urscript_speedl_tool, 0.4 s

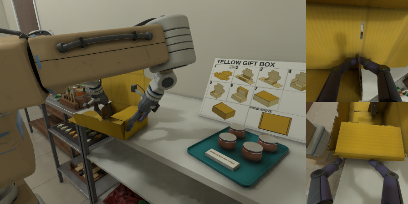R -76 320 659, -47 84 28, 49 -2 87, 66, tips 0 -45 146, 0 38 146. L -240 363 825, 10 96 27, -89 -4 45, 0, tips 0 11 144, 0 -1 143. Base. Camera 1178, -1 33 94, 100 3 0

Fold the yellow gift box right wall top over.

speedl(in_tool([0.012, 0.033, -0.015, -0.43, 0.00, -0.16]), a=5) # right
rq_move(73) # right
set_thumb([0.000, -0.003, 0.000]) # right
set_index([0.000, 0.019, 0.001]) # right
speedl(in_tool([0.000, 0.000, 0.000, 0.00, 0.00, 0.00]), a=5) # left
rq_move(255) # left
set_thumb([0.000, 0.000, 0.000]) # left
set_index([0.000, 0.000, 0.000]) # left
set_base([0.000, 0.000, 0.000])
